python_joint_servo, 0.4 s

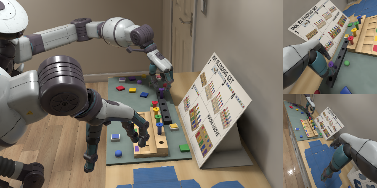R joints 88 112 -34 101 127 -75 -32, 499 -637 291, 0 0 -100, 87 50 0, 119, tips 21 -14 152, 30 130 154, 6 130 155. L joints 125 40 -82 100 83 -59 11, 803 29 90, 2 -2 -100, -65 76 -3, 24, tips 21 -27 153, 22 -89 155, 9 -54 92. Torso joints 279. Base. Camera 443 -1235 763, 18 86 -48, 98 -22 -3
right.servo_j([1.535, 1.960, -0.597, 1.758, 2.217, -1.300, -0.559])
right.gripper.move(0.119)
right.move_thumb(0.021, -0.014, 0.152)
right.move_index(0.030, 0.130, 0.154)
right.move_middle(0.006, 0.130, 0.155)
left.servo_j([2.188, 0.705, -1.439, 1.744, 1.452, -1.032, 0.196])
left.gripper.move(0.024)
left.move_thumb(0.021, -0.027, 0.153)
left.move_index(0.022, -0.089, 0.155)
left.move_middle(0.009, -0.054, 0.092)
torso.move(0.279)
base.move(0.000, 0.000, 0.000)

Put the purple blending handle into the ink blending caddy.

right.move_thumb(0.021, -0.013, 0.152)
left.servo_j([2.151, 0.709, -1.446, 1.750, 1.418, -1.006, 0.198])
left.gripper.move(0.013)
left.move_thumb(0.021, -0.034, 0.153)
left.move_index(0.023, -0.081, 0.155)
